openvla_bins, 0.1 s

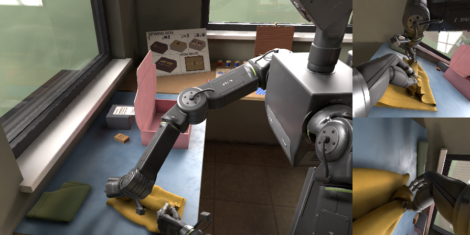R -188 255 954, 8 25 96, -99 12 5, 36, tips 13 15 104, 18 63 105, 3 64 105, -11 64 102, -23 65 91. L -27 286 881, -8 -26 96, 99 10 10, 0, tips 11 -31 105, 18 -42 106, 3 -43 106, -11 -38 102, -23 -40 92. Base. Camera 753, -1 -85 -52

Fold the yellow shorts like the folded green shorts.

127 128 126 124 128 129 112 128 128 128 128 128 128 128 128 128 128 128 128 128 128 128 128 128 128 128 128 128 0 128 128 128 128 128 128 128 128 128 128 128 128 128 128 128 128 128 128
